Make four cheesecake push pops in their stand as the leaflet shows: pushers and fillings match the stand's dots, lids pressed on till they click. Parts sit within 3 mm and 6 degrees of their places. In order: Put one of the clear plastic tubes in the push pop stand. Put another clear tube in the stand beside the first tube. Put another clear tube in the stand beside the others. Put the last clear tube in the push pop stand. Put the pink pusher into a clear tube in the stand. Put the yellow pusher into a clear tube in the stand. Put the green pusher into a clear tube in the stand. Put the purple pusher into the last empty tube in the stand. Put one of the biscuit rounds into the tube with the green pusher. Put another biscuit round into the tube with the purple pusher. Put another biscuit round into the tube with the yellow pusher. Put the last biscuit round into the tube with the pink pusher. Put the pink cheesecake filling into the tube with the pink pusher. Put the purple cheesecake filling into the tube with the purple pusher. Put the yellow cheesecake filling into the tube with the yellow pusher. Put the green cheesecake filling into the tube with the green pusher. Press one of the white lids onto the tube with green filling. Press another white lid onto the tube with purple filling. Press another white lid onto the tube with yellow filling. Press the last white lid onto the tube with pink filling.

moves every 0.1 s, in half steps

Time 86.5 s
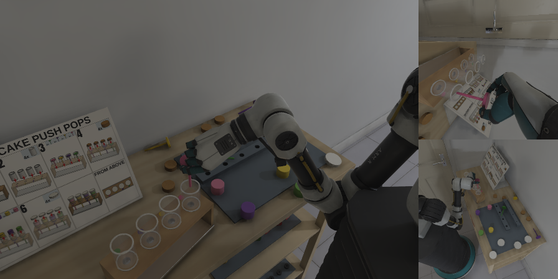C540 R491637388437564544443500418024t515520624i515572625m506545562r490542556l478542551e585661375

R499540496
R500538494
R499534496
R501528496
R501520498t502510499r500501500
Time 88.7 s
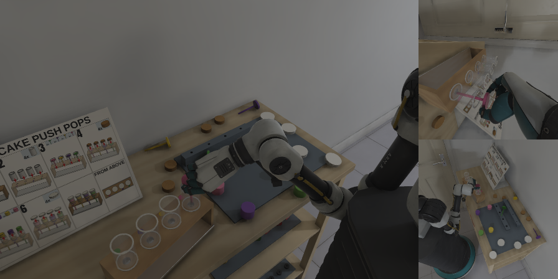C540 R491652387438563546443503418024t514520624i515572625m506545562r490543556l478542551e596663373

R501500498
hold
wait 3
R501496498500498500500
R501494498500496500500t502510498
R501494498498494501500
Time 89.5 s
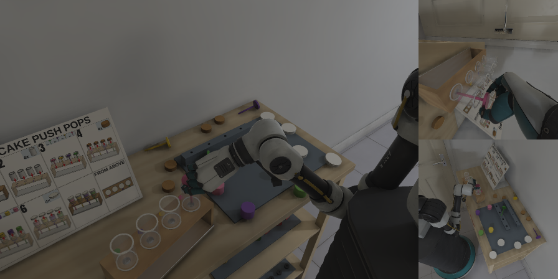C540 R491652387437564545444502417024t515520624i515572625m506545562r490543556l478542551e597663375

R501496498498494501500
R501498498498494499500
R501498498498494499500
R501500498498494499500
R500504500
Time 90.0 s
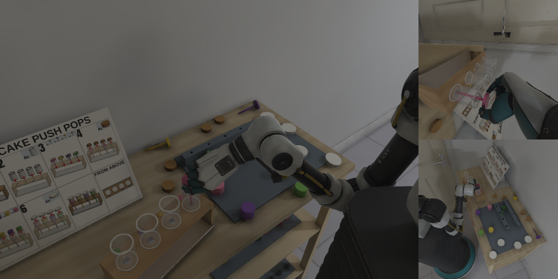C540 R491652387435564540448501415024t515520624i515572625m506545562r490543556l478542551e597663381

R500506500
R501506498
R501506496
R501506496
R501506498t500510499
